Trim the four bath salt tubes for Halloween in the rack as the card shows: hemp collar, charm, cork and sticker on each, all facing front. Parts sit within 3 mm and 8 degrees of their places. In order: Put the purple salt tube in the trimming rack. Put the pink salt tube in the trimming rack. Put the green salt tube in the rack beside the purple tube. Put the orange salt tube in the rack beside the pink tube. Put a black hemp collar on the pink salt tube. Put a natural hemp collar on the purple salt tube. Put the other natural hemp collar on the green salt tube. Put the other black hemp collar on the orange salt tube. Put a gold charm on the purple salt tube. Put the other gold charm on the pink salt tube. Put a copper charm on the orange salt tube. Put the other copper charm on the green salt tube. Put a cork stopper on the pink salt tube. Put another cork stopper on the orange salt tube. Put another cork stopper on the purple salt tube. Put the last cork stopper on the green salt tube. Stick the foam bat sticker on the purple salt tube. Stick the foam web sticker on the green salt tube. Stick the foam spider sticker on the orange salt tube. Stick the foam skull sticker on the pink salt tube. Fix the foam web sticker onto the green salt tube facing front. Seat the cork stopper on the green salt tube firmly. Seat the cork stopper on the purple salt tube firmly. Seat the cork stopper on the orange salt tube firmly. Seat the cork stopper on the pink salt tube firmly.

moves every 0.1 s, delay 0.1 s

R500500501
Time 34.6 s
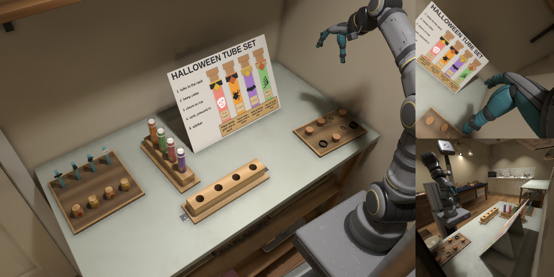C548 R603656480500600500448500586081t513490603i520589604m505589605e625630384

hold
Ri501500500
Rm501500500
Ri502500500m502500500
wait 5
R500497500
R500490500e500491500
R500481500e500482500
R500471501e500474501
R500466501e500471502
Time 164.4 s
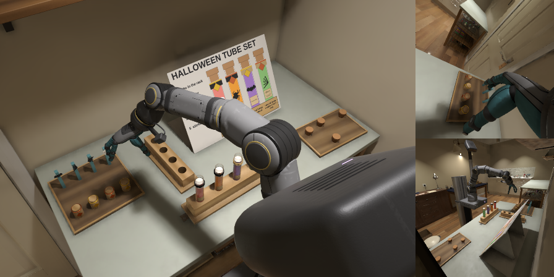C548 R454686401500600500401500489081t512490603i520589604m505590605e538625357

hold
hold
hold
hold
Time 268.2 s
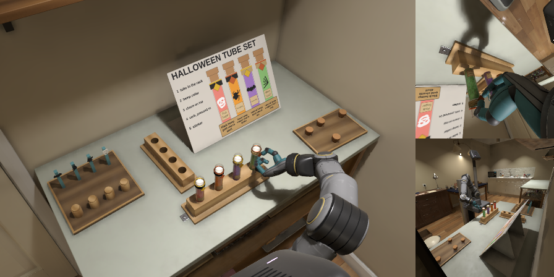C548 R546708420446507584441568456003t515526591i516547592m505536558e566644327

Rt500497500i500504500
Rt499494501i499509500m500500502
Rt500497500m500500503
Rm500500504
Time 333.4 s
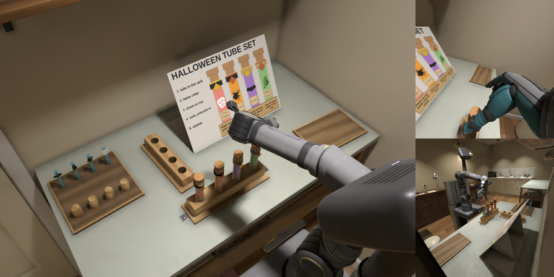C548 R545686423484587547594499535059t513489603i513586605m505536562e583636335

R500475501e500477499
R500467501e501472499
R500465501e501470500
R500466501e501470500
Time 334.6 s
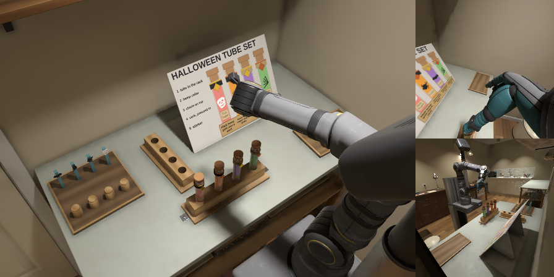C548 R545664423484587547594499535059t513489603i513586605m505536562e583614334

hold
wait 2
B500504500
B500511500
B500521500
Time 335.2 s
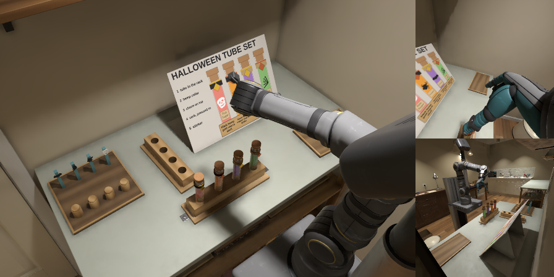C548 R545664423484587547594499535059t513489603i513586605m505536562e582614334

B500531500
B500541500
B500549500
B501557500
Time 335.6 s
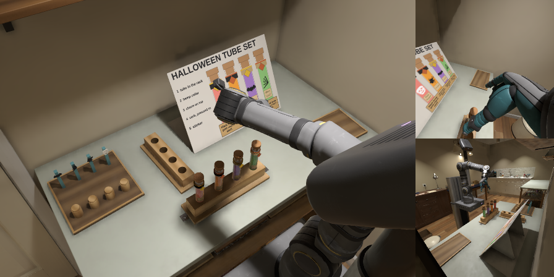C548 R536664417483587547594499535059t513489603i513586605m505536562e573614328

B501563500
B501569500
B500573500
B500576500
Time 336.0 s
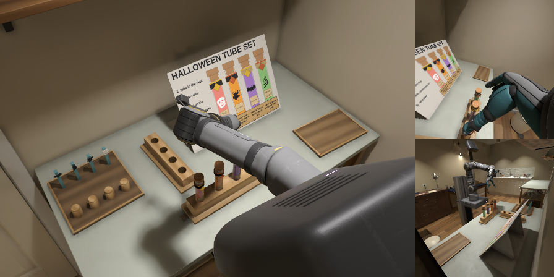C548 R516664403484587547594499535059t513489603i513586605m505536562e554614314

B500576501
B501576501
B501575500
B500572500
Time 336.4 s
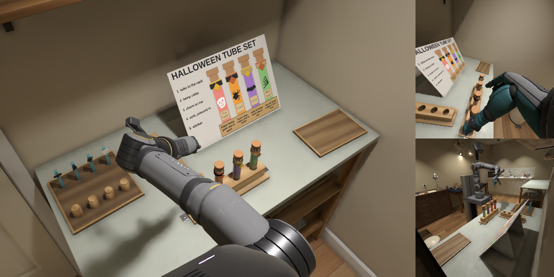C548 R488664383484587547594499535059t513489603i513586605m505536562e529614297

B500567500
B500562500
B501555500
B500547500
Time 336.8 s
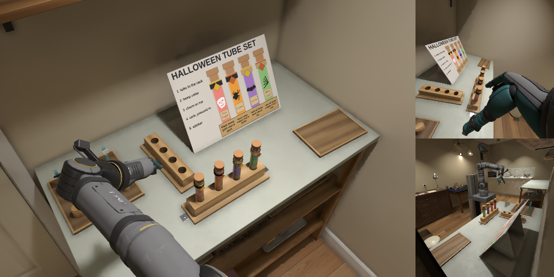C548 R469663370484587547594499535059t513489603i513586605m505536562e507614281

B500538500
B500529500
B500519500
B500509500
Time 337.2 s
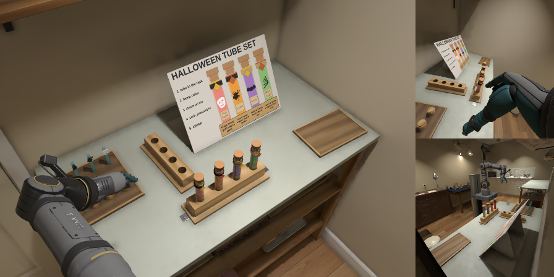C548 R456663360484587547594499535059t513489603i513586605m505536562e494614272

hold
hold
hold
hold
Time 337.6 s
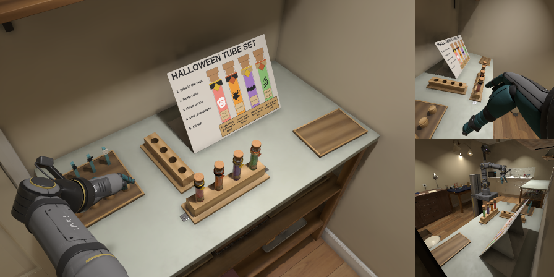C548 R454664359484587547594499535059t513489603i513586605m505536562e492614271

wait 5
R497502501499499501500
R489508502496496503500
R476517504493492507500
R459526506489487512500
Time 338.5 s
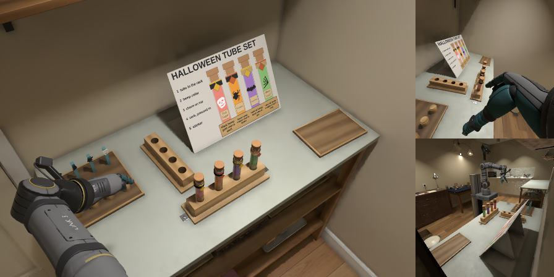C548 R453664359482587546593500536059t513489603i513586605m505536562e492614271

R441534507486482518500
R424539507484478523500
R409540509485475529500
R397536513488475534500
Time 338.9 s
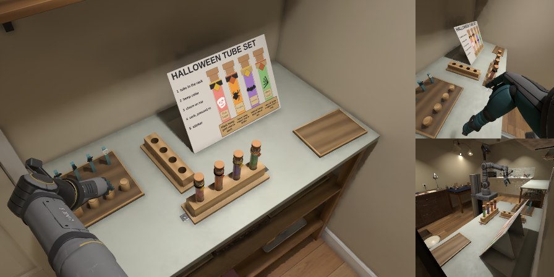C548 R438673360464588530586519548059t513489603i513586605m505536562e487613276

R390529519494476539500
R389520528502480542500e453513534
R395511540511486542500e449518532
R407503552520494540500e446524529
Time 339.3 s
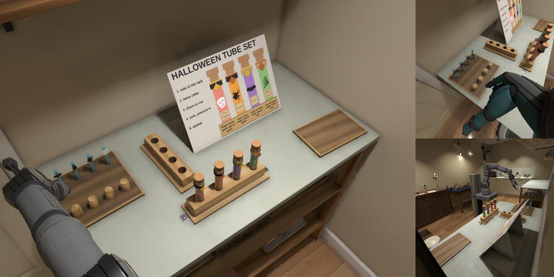C548 R405683364430571508559551563059t513489603i513586605m505536562e475615286

R426499563528503535500e445529527
R447497570534512529500e446534524
R471498572537520521500e447537520
R492501568539527513500e450540515
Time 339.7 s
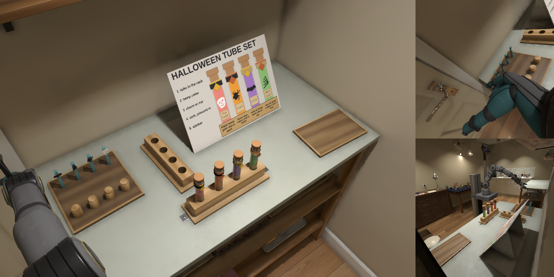C548 R378683380409537516535553577059t513489603i513586605m505536562e458623295

R510504559537531505500e454541511
R523507548534533499500e458542507
R531509536530534495500e463540504
R534510524525532493500e469537502
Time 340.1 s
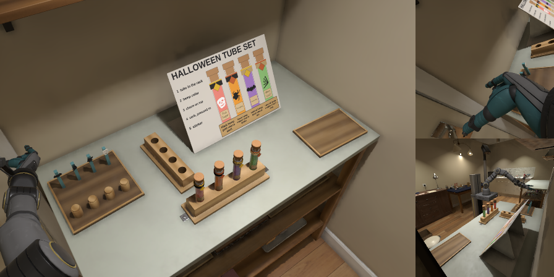C548 R377683400415515551553527580059t513489603i513586605m505536562e444635299

R532510514519529492500e474533500
R529510507514524493500
R522507503510519494500
R514505501
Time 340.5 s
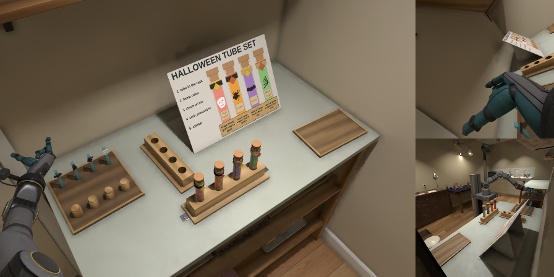C548 R387686407436506576576505564059t513489603i513586605m505536562e436645299

hold
hold
hold
hold
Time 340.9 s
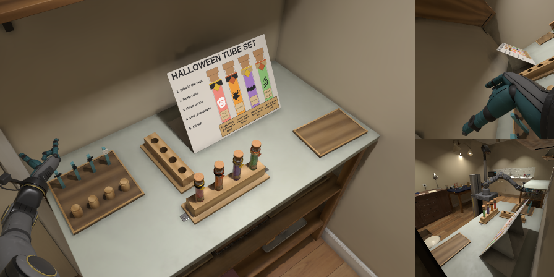C548 R391687408443504582582500557059t513489603i513586605m505536562e434648299

hold
hold
R502499500
hold
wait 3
